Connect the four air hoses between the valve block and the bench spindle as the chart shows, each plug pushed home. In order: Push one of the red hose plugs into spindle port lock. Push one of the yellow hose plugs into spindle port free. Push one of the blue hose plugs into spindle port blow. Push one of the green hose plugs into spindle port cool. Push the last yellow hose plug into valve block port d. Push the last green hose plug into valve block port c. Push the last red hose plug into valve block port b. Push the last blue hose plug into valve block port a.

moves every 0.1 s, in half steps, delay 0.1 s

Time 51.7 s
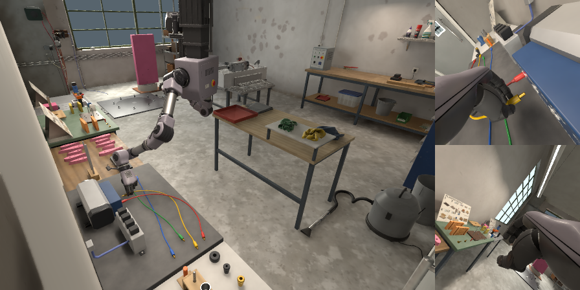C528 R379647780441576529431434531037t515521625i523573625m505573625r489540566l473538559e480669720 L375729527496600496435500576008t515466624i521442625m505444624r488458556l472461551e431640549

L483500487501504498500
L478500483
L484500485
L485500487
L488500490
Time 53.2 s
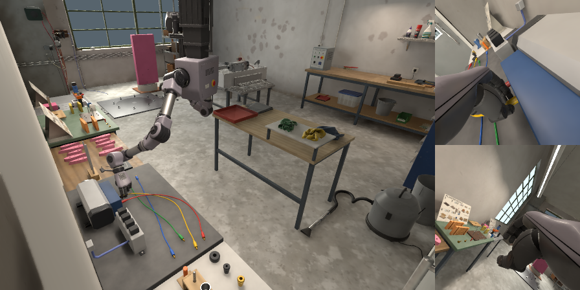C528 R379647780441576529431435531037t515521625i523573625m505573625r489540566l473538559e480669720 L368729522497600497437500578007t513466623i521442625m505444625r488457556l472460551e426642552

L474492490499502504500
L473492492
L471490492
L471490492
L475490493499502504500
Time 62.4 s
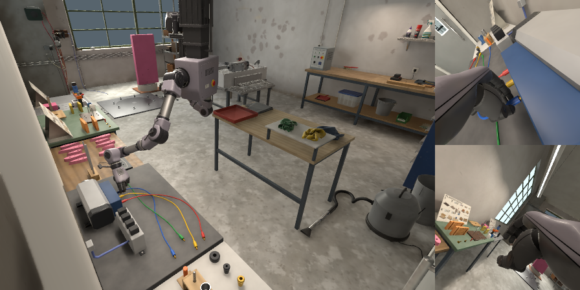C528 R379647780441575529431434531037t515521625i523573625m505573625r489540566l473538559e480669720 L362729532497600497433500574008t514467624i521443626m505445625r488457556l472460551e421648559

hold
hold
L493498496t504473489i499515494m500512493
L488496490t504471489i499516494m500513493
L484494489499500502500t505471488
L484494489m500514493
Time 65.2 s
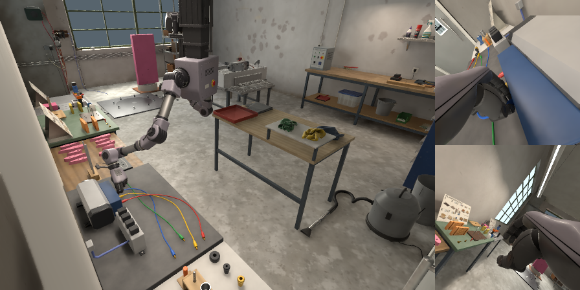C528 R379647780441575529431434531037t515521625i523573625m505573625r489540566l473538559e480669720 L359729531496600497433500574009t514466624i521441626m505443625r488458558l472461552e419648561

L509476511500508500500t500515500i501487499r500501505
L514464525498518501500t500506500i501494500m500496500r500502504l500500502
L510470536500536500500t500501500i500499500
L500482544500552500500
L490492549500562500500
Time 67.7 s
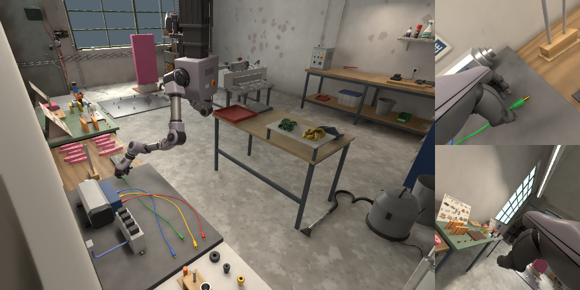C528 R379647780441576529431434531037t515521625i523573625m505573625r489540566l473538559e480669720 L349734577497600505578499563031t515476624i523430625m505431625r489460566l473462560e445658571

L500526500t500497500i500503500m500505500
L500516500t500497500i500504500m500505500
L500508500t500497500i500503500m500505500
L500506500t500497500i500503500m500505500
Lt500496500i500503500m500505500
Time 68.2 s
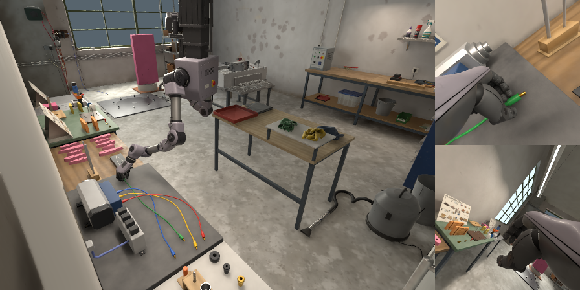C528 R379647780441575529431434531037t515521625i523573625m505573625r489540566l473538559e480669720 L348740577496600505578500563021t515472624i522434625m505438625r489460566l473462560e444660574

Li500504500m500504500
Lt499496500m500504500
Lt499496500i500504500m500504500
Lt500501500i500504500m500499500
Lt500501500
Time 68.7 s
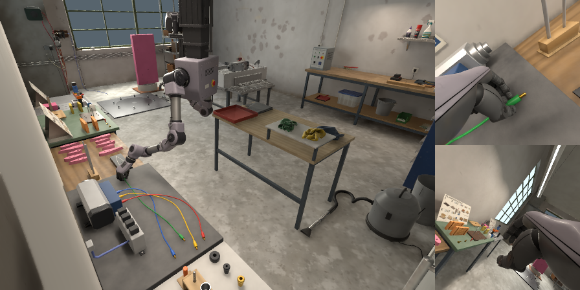C528 R379647780441575529431434531037t515521625i523573625m505573625r489540566l473538559e480669720 L348740577496600505578500563012t515468624i522439625m505444625r489460566l473462560e444660575

Lt500499500i500500501m500500501
Lt500492498i500502499m500504499r500500499l500500499
L502502499t501485496i500505498m500507498r500500497l500500497
L504488499500490500500t502480493i499508496m500509496
L507470498500478500500r500500497
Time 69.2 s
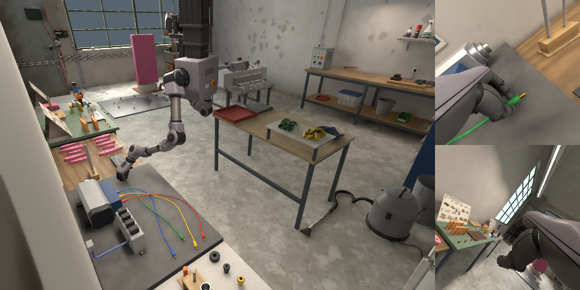C528 R379647780441575529431434531037t515521625i523573625m505573625r489540566l473538559e480669720 L348740577496600505578500563009t515467624i522441625m505444625r489460565l473462559e444660575

L506466493500466500500i499509497r500500497l500500498
L507474490500456500500l500500498
L511480491500452500500r500500497l500500498
L511482491498450499500r500500497l500500498
L510484488498450499500
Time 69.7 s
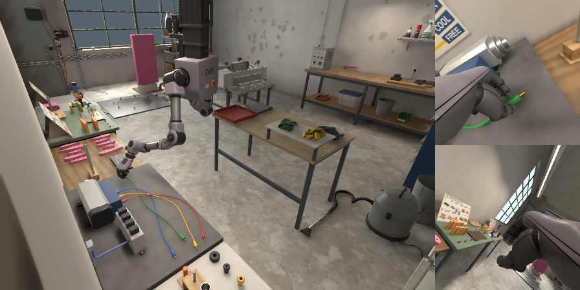C528 R379647780441575529431434531037t515521625i523573625m505573625r489540566l473538559e480669720 L351733575495600504553500585008t515465624i522441625m505444625r489460561l473462555e443660575

L510486486500450500500r500499497l500499498
L513490483500450500500
L514490481501452498500
L515492477499450498500r500499499l500499498
L515492471498450499500
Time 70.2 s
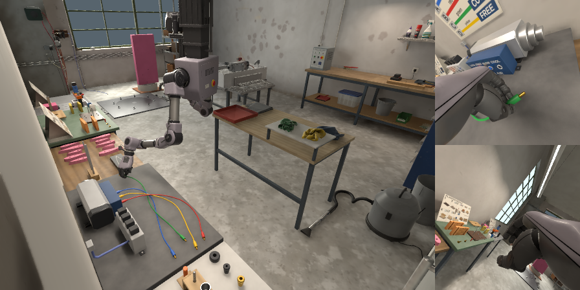C528 R379647780441575529431434531037t515521625i523573625m505573625r489540566l473538559e480669720 L354729571493600501510500600008t515465624i522441625m505444625r488459557l473461553e438662578

L518496468500450500500
L519498462501450498500r500499499l500499499
L518500457501452498500
L520500454500450500500
L517500449500452500500
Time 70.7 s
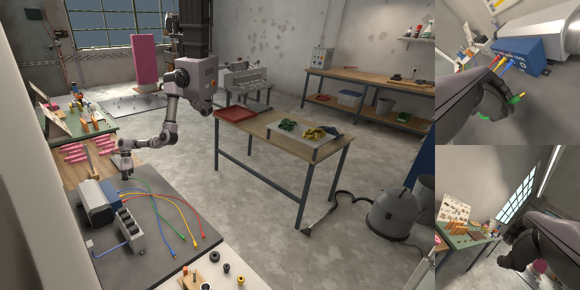C528 R379647780441575529431434531037t515521625i523573625m505573625r489540566l473538559e480669720 L359728561494600498464500593008t515465624i522441625m505444625r488458556l472460550e431659574

L512502445499454498500
L496502447501470498500
L486502454501486498500
L487502471
L495500490
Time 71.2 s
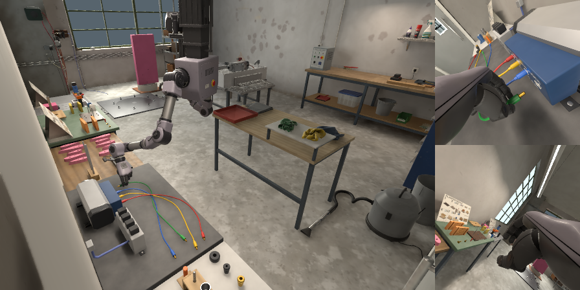C528 R379647780441576529431434531037t515521625i523573625m505573625r489540566l473538559e480669720 L360729548495600496436500577008t515465624i522441625m505444625r488457555l472460550e423654567

hold
hold
L491500495500504500500
L484502489502508499500
L481500486502508499500
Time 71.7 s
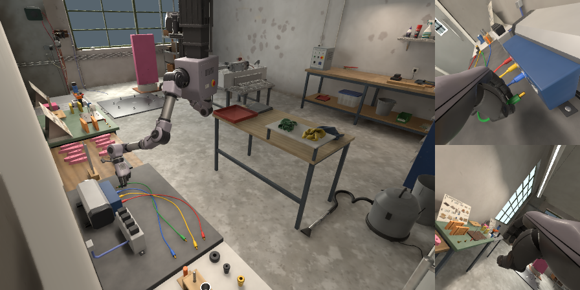C528 R379647780441576529431434531037t515521625i523573625m505573625r489540566l473538559e480669720 L358729546496600496436500577008t515465624i522441625m505444625r488457555l472460550e421654567

L483498487
L487500488
L488500490
L491500493
hold
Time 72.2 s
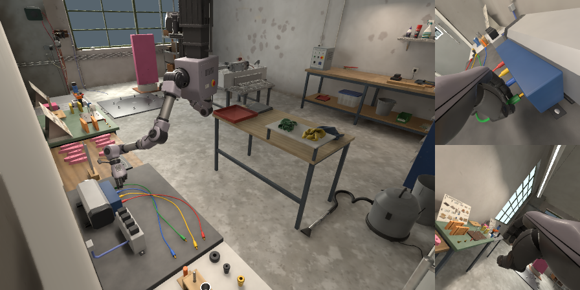C528 R379647780441576529431434531037t515521625i523573625m505573625r489540566l473538559e480669720 L354729543496600498439500579008t515465624i522441625m505444625r488457555l472460550e418653568

hold
hold
L495498496t503475490i499512496m500512494
L490496491t503473489i499513495m500513493
L486496490498500501500
L482494491i499513495m500514493
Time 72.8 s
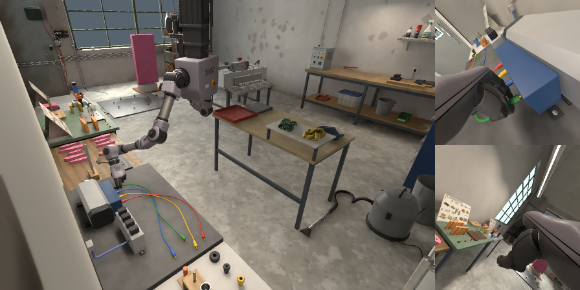C528 R379647780441576529431434531037t515521625i523573625m505573625r489540566l473538559e480669720 L353729542497600498439500579008t514465624i521441625m505444625r488457555l472460550e416653568

L479492492
L479492492499502504500t504472488i499514495
L477492491
L476490491
L474490490
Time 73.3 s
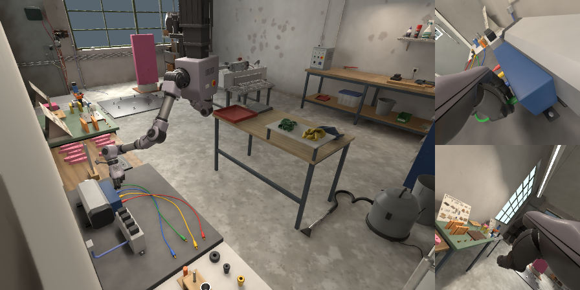C528 R379647780441576529431435531037t515521625i523573625m505573625r489540566l473538559e480669720 L351729541496600497439500579007t513465624i522441625m505444625r488457555l472460550e414653569

L474490490498502506500
L476490491
L476490495
hold
hold
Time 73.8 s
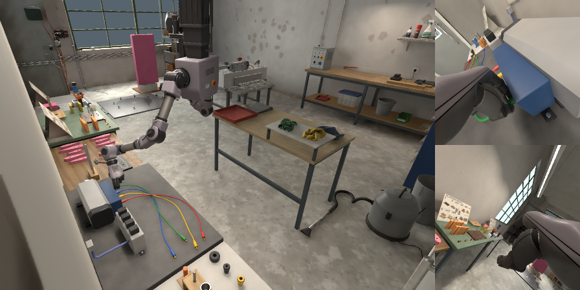C528 R380647780441576529431435531037t515521625i523573625m505573625r489540566l473538559e480669720 L350729541496600497439500579007t513464624i522440626m505444625r488457555l472460550e413653570

L487496496499502502500
L497500497499500502500
L503502503
L508504509500500500500
L508504509
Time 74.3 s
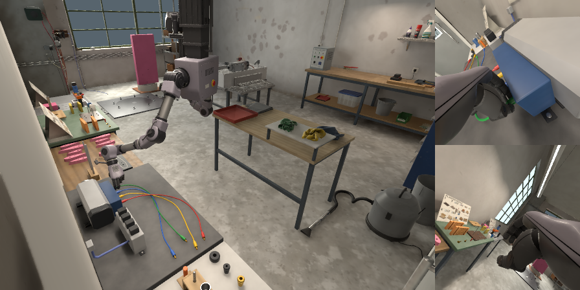C528 R379647780441576529431434531037t515521625i523573625m505573625r489540566l473538559e480669720 L351729541495600497439500579007t514464624i522440626m505444625r488457555l472460550e415653569

hold
hold
R506508502497502497500 L501502502m500515493
R510518501493504496500 L498500499500500500500t502482493i499509497m500508496r500501503l500501502
R518528501488506492500 L498498499t501500499i500497499m500494499r500501505l501503505
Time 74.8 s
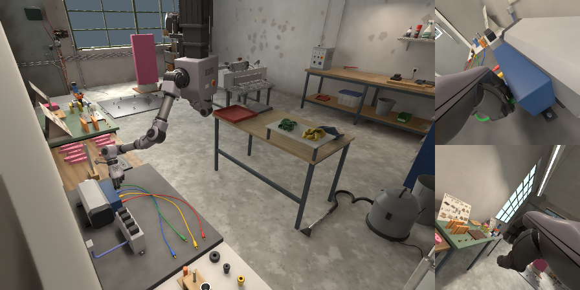C528 R379649780442577528431436533037t515521625i523573625m505573625r489540566l473538559e480669720 L351729541495600497439500579007t515464624i522440626m505444626r488457555l472460550e415653569

R526538503482508491500 L501492502t501513501i501488500m500484500r501504507l500502505
R532542505480510488500 L509474513500504500500t501516501i501487500m500483500r500502507l501502506
R534544504479512488500 L518454526498510499500i501489500r500501506l500500505
R537544502479514488500 L515438544493524504500t500506500i500496500m500496500
R537544502480514488500 L506428560487542509500
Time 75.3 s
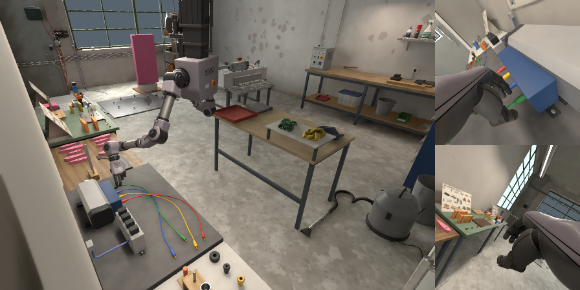C528 R387660780452586518429450550037t515521625i523573625m505573625r489540566l473538559e487669721 L353722545494600495443501582038t515479625i523427625m505426625r489460565l473463558e419652565

R538540505481516486500 L504426568485550510500i500501500
R542540506481518486500 L502422573483554510500
R542538506480518488500 L498422572483554510500
R545538504482518489500 L495424576482554512500
R545538504482520489500 L492430579482556512500
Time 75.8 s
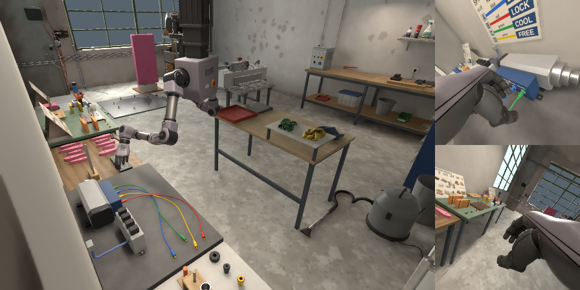C528 R399671780463593508434468568037t515521625i523573625m505573625r489540566l473538559e495669722 L353701563480597486486511598038t515480625i523427625m505427625r489460566l473462559e434653564

R545536504483522487500 L487434582480556511500
R546532507485522487500 L481440582482554513500
R546530507486522490500 L474444584482554513500
R548530505486524490500 L471450585482554512500
R550530506487524488500 L469452587482554512500
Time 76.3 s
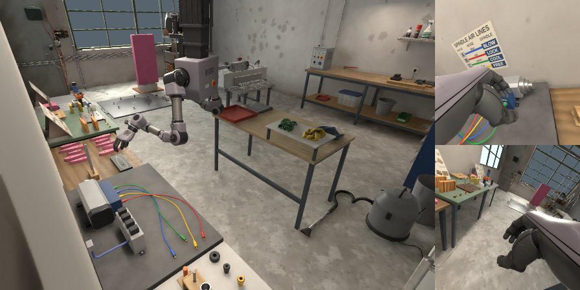C528 R412680781473596501447485584037t515521625i523573625m505573625r489540566l473538559e504667724 L348684584463592485533528590038t515480625i523427625m505427625r489460566l473462559e446662579

R550528506489524488500 L465454588482554513500
R552526507490526491500 L464454590484556514500
R552524507490528491500 L465456588484556512500
R552522507493528490500 L465456586484554512500
R554518507495528490500 L465456588484554512500
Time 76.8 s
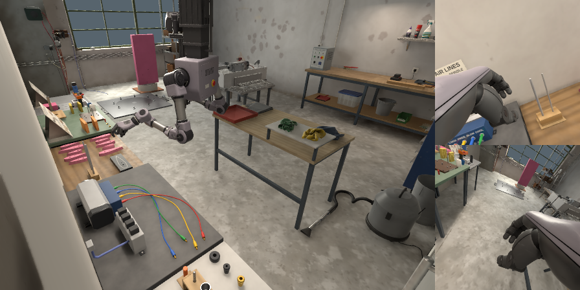C528 R426687783482598496469498595037t515521625i523573625m505573625r489540566l473538559e512665725 L339672608448585493567545559038t515480625i523427625m505427625r489460566l473462559e452667596

R554518507495528490500 L465454588484554512500
R556516508495530490500 L465454586484554514500
R556514508496530491500 L463454587484556514500
R556512508498530493500 L463454587482556512500
R556510508500530492500 L463454585484554512500
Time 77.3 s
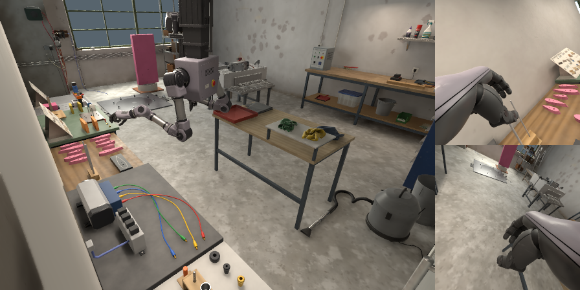C528 R442691784488599496496503600037t515521625i523573625m505573625r489540566l473538559e520662727 L329659632440579508579559513038t515480625i523427625m505427625r489460566l473462559e450669608

R554506509502528492500 L465454586484554512500
R550504506504526493500 L464454581484552512500
R540502505504522495500 L470460570487544511500
R526502503501516496500 L477472550490532507500
R514502502 L487484530495520503500
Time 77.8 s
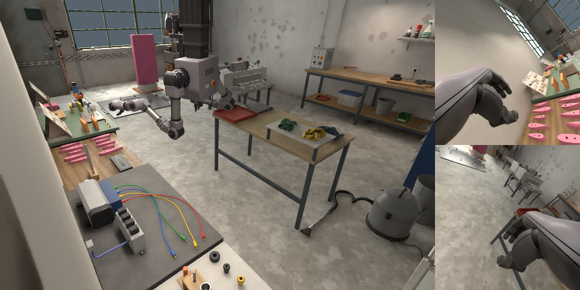C528 R454693786493600501520501598037t515521625i523573625m505573625r489540566l473538559e527658729 L321648653439575524570566472038t515480625i523427625m505427625r489460566l473462559e435670616

hold
hold
R500500500
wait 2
L500502500
hold
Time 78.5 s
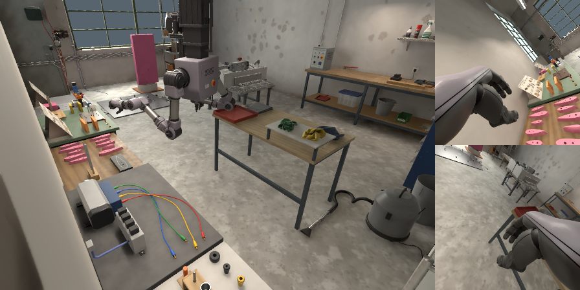C528 R456693786494600501522501598037t515521625i523573625m505573625r489540566l473538559e528657729 L320647655440575527568566467038t515480625i523427625m505427625r489460566l473462559e431669616

hold
hold
B500501501
B500503505
R500500500 L498500499 B500506510
L498500499 B499510515
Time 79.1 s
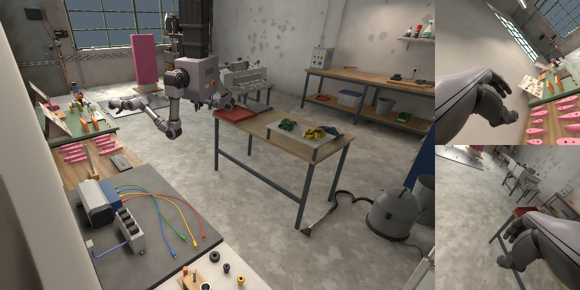C528 R454693786494600500521501598037t515521625i523573625m505573625r489540566l473538559e527657729 L320647653440575526568566467038t515480625i523427625m505427625r489460566l473462559e431669615

B499513520
B499516525
B499519530
B498522535
B498524539
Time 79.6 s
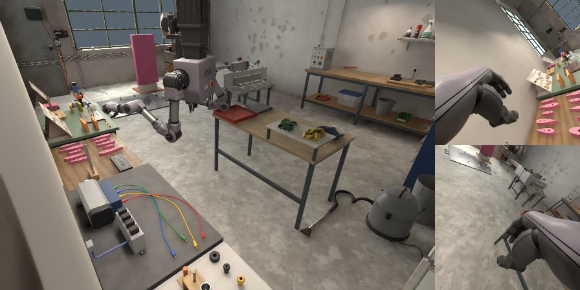C528 R440693776494600500512501599037t515521625i523573625m505573625r489540566l473538559e519657727 L318647632438575521571566474038t515480625i523427625m505427625r489460566l473462559e432669605

B497528544
B497530548
B497533552
B497535557
B496537560
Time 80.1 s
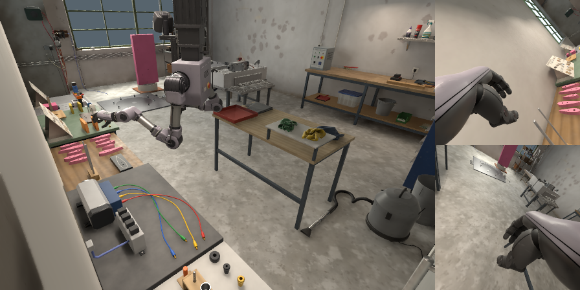C528 R415693753494600499494501600037t515521625i523573625m505573625r489540566l473538559e502657719 L321647589435575509574566487038t515480625i523427625m505427625r489460566l473462559e438669584

B496540564
B495543568
B495544570
B495546574
B495547576
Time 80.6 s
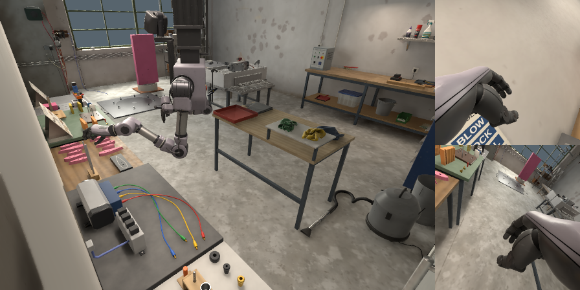C528 R388693714495600498469501595037t515521625i523573625m505573625r489540566l473538559e481657704 L337647532435575493575566506038t515480625i523427625m505427625r489460566l473462559e451669557

B494548578
B493550581
B494552582
B494554585
B493554586
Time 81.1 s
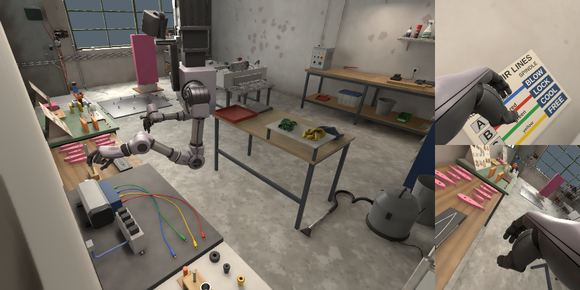C528 R369693661496600496442501582037t515521625i523573625m505573625r489540566l473538559e461657679 L375647472440575474570566528038t515480625i523427625m505427625r489460566l473462559e476669529

B493554587
B493553586
B493554588
B493555589
B493555588
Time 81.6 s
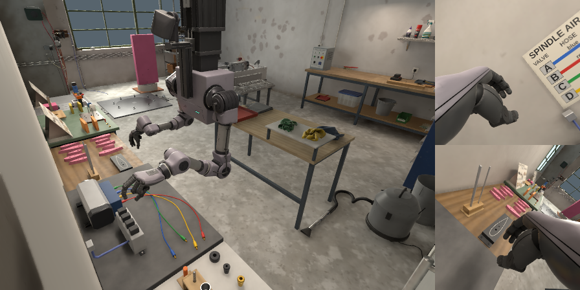C528 R367693599497600495419501559037t515521625i523573625m505573625r489540566l473538559e449657646 L434647422451575456557566549038t515479625i523427625m505427625r489460566l473462559e511669509

B493554587
B493553585
B494553585
B494551582
B494550581
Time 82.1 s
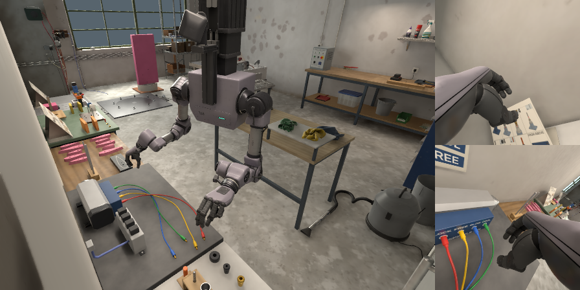C528 R386693540499600494405501530037t515521625i523573625m505573625r489540566l473538559e448657611 L505647394468575443539566565038t515479625i523427625m505427625r489460566l473462559e551669502

B494549578
B494548577
B495545573
B495544572
B496543569
